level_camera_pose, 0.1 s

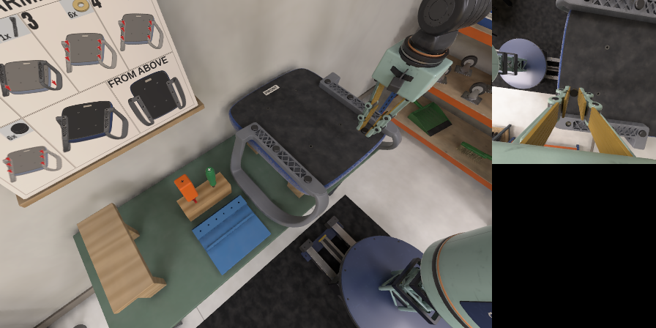R 377 558 458, -2 100 -1, -62 0 78, 22. Base. Camera 841, -1 87 50, 100 1 0
R594639365498600499438500578022 B500500500

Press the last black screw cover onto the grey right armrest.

R606640373500600500438500578014
